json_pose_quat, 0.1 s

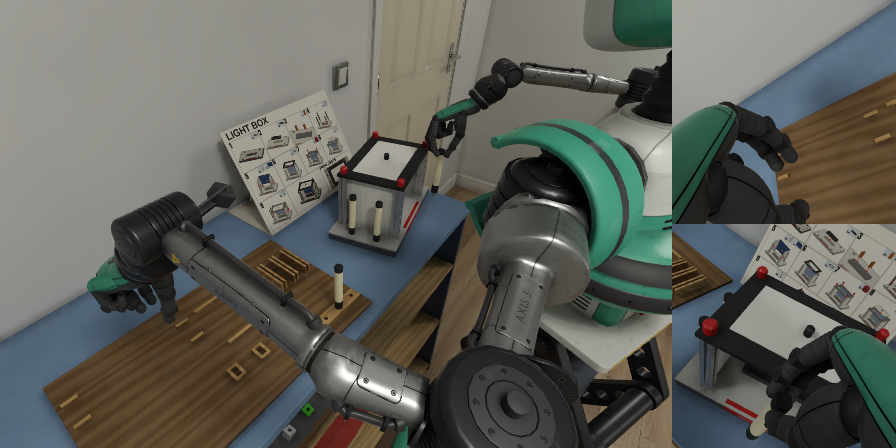R 424 -32 1114, -19 25 -95, 77 64 1, 9, tips 15 35 124, 24 58 125, 6 61 125, -10 43 56, -22 42 51. L 239 671 1132, 1 0 -100, -86 -51 -1, 32, tips 15 -23 125, 24 -70 125, 7 -71 125, -10 -40 66, -21 -39 59. Base. Camera -204 629 1554, 69 -39 -60, -50 -87 -1
{"right": {"position": [0.424, -0.032, 1.114], "rotation": [0.142, -0.418, -0.895, -0.072], "gripper": 0.009, "thumb": [0.015, 0.035, 0.124], "index": [0.024, 0.058, 0.125], "middle": [0.006, 0.061, 0.125], "ring": [-0.010, 0.043, 0.056], "little": [-0.022, 0.042, 0.051]}, "left": {"position": [0.239, 0.671, 1.132], "rotation": [0.001, -0.868, 0.497, -0.004], "gripper": 0.032, "thumb": [0.015, -0.023, 0.125], "index": [0.024, -0.070, 0.125], "middle": [0.007, -0.071, 0.125], "ring": [-0.010, -0.040, 0.066], "little": [-0.021, -0.039, 0.059]}, "base": [0.000, 0.000, 0.000]}

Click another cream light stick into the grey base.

{"right": {"position": [0.451, -0.070, 1.112], "rotation": [0.139, -0.426, -0.891, -0.071], "gripper": 0.000, "thumb": [0.016, 0.048, 0.120], "index": [0.023, 0.052, 0.123], "middle": [0.006, 0.052, 0.122], "little": [-0.021, 0.041, 0.051]}, "left": {"gripper": 0.033}, "base": [0.000, 0.000, -0.001]}
